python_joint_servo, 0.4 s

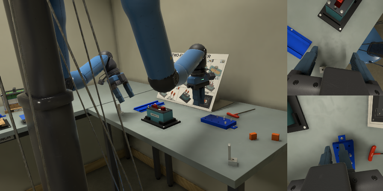R joints -11 13 91 0 -104 -69, 504 -131 888, -1 0 -100, 98 -17 -1, 20. L joints 16 -13 120 27 -106 -84, 360 195 909, 11 -43 -90, -97 -24 0, 80. Torso joints 753. Base. Camera -410 -699 1238, 68 68 -27, 68 -72 -10
right.servo_j([-0.196, 0.222, 1.588, 0.005, -1.814, -1.200])
right.gripper.move(0.020)
left.servo_j([0.284, -0.234, 2.090, 0.474, -1.843, -1.474])
left.gripper.move(0.080)
torso.move(0.753)
base.move(0.000, 0.000, 0.000)

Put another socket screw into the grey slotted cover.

right.servo_j([-0.053, 0.262, 1.480, -0.001, -1.745, -1.343])
base.move(0.000, 0.000, 0.001)
